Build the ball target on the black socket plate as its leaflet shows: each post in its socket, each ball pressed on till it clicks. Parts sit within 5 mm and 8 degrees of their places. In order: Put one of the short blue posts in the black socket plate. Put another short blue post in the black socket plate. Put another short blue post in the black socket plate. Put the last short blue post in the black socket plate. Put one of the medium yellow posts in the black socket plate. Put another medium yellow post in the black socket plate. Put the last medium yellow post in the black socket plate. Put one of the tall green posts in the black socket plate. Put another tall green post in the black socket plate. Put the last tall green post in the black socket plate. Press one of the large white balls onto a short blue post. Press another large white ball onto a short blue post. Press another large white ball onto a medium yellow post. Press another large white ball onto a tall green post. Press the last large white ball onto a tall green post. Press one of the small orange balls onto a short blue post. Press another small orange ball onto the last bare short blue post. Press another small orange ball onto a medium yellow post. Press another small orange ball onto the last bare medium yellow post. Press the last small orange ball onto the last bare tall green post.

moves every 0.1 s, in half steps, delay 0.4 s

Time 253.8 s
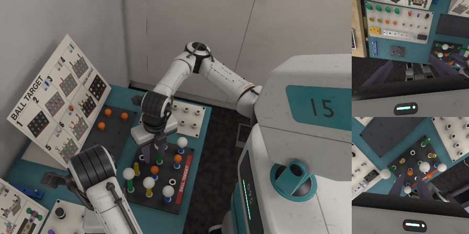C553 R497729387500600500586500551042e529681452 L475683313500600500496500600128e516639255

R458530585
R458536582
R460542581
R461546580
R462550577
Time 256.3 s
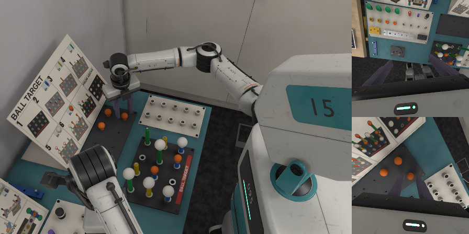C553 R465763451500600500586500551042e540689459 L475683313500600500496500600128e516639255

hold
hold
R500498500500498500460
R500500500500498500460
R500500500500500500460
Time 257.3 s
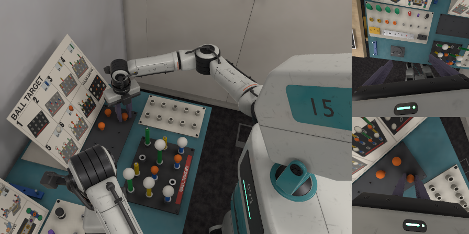C553 R465767451500600500585500552026e539690458 L475683313500600500496500600128e516639255

R506468495
R516456487
R530444476
R541438465
R552438456
R560438450
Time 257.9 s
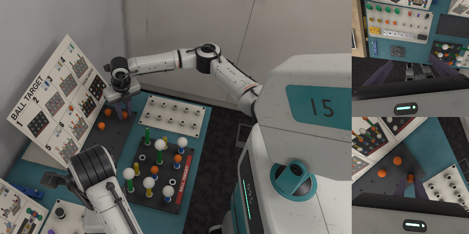C553 R466764451500600500585500552025e540689459 L475683313500600500496500600128e516639255

R564442446
R566446445
R571450441
R572456440
R572468440
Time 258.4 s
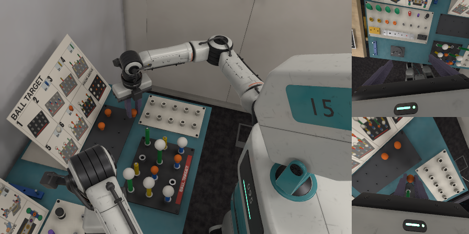C553 R478747441499600501585501552025e550683464 L475683313500600500496500600128e516639255

R569484442
R558504451
R539526466
R522538480
R509534492
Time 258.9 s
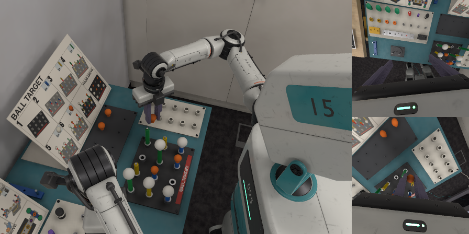C553 R499734423499600501585501552025e559679467 L475683313500600500496500600128e516639255

R503524497
R500512500
R500506500
hold
hold
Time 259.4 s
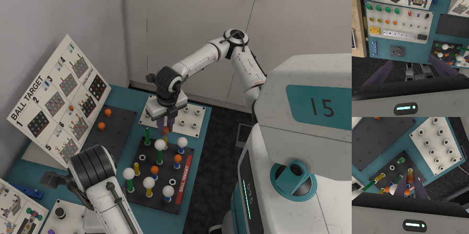C553 R506741417500600500585500552025e561680468 L475683313500600500496500600128e516639255

hold
R500502500
R500504500
R500508500
R499510498
R499510498
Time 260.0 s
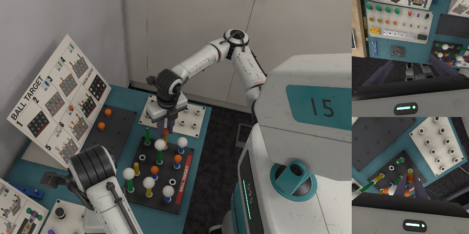C553 R506742417500600500585500552025e561680468 L475683313500600500496500600128e516639255

R500508500
R500508500
R500510500
R500510500
R500510500
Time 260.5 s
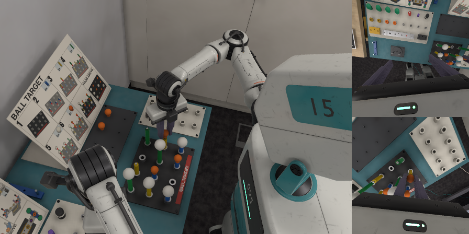C553 R506745416500600500585500552025e561680468 L475683313500600500496500600128e516639255

R500508500
R500510500
R500510500
hold
hold
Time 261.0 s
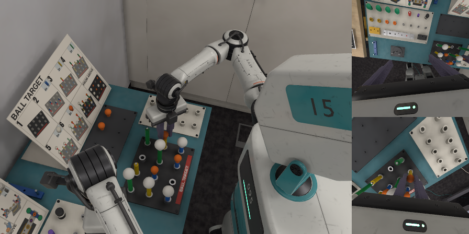C553 R506747416500600500585500552025e561681468 L475683313500600500496500600128e516639255

R498502501
hold
hold
hold
R500500500
hold
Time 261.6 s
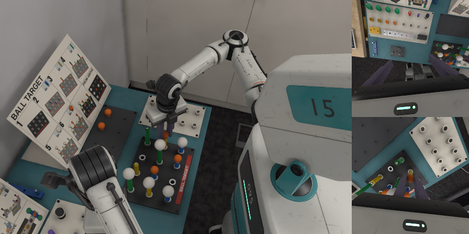C553 R506747417500600500585500552025e561681468 L475683313500600500496500600128e516639255

hold
hold
hold
R500500500500500500517
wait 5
R500496500
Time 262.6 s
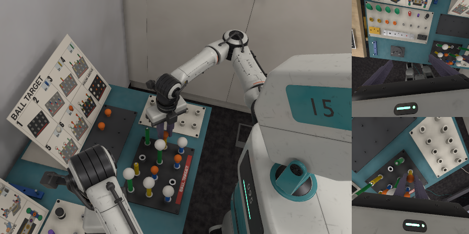C553 R506747417500600500585500552039e561681468 L475683313500600500496500600128e516639255

R500490500
R497476503
R491456508
R474452518
R446464535
R425480547
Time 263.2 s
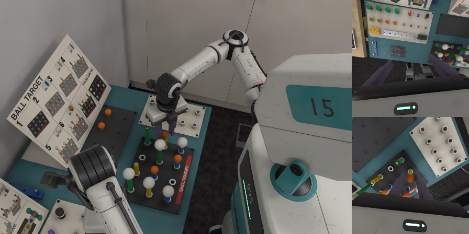C553 R506745417500600500585500552042e561680468 L475683313500600500496500600128e516639255

R416494555
R415506558
R414512559
R414518559
R413524557
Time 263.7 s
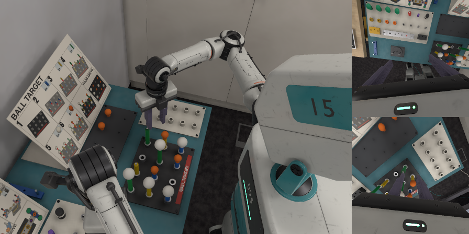C553 R493736425500600499585500552042e554681466 L475683313500600500496500600128e516639255

R414530556
R417534556
R420540554
R426546549
R440548540
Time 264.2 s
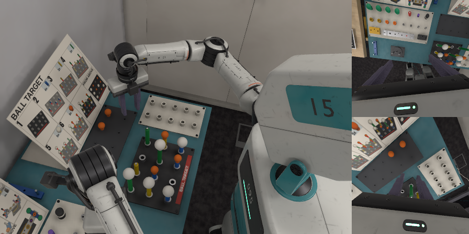C553 R472739440501600499585500552042e542684461 L475683313500600500496500600128e516639255

R457548529
R475542520
R489534509
R495524504
R498514501
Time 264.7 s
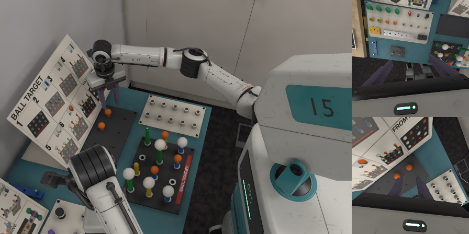C553 R451752454501600499585500552042e524688447 L475683313500600500496500600128e516639255

R500508500
hold
hold
hold
R500512500
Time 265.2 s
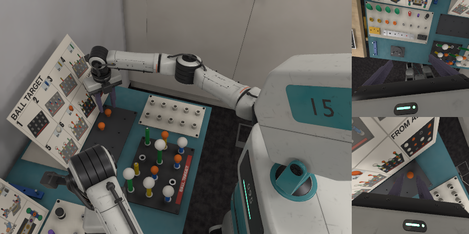C553 R448758456500600500585500552042e523690446 L475683313500600500496500600128e516639255

R500526500
R497536500
R498536501
R500526500
R499512498
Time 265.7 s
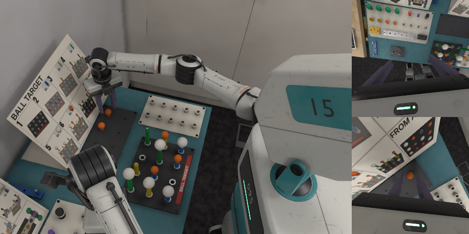C553 R448761456500600500585500552042e523690446 L475683313500600500496500600128e516639255

R500506500
hold
R500500500500502500500
hold
hold
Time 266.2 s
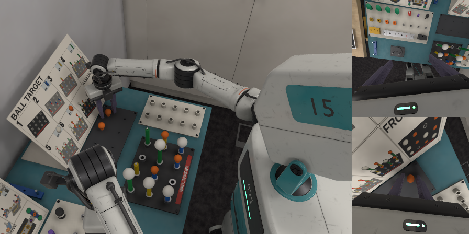C553 R448767456500600500585500552042e522693444 L475683313500600500496500600128e516639255

R500500500500500500460
R500500500500500500460
R500500500500500500460
R500500500500500500473
R500498500
R500488500
